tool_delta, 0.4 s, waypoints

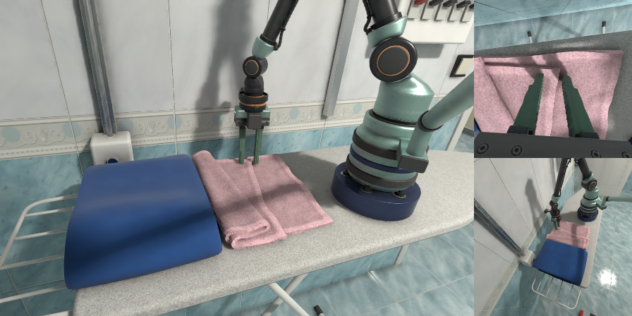R 48 342 639, 1 100 0, 99 -1 13, 27. Camera 1244, 2 47 88, 100 -5 0

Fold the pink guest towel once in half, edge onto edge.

R500500503500500500487
